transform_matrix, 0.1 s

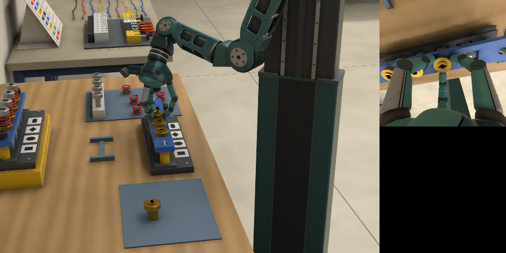R 69 -388 940, 1 -1 -100, -98 21 -1, 38, tips 0 -28 153, 23 13 153, -24 14 153. Base. Camera 1592 364 1627, -84 -36 -40, -38 92 -1
matrix: -0.212 -0.977 0.005 0.069 -0.977 0.212 -0.008 -0.388 0.006 -0.007 -1.000 0.940; gripper: 0.038; thumb: 0.000 -0.028 0.153; index: 0.023 0.013 0.153; middle: -0.024 0.014 0.153
base: 0.000 0.000 0.000

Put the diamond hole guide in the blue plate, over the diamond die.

matrix: -0.212 -0.977 0.006 0.070 -0.977 0.212 -0.007 -0.387 0.006 -0.008 -1.000 0.954; gripper: 0.042; thumb: 0.000 -0.030 0.152; index: 0.025 0.015 0.152; middle: -0.026 0.015 0.152
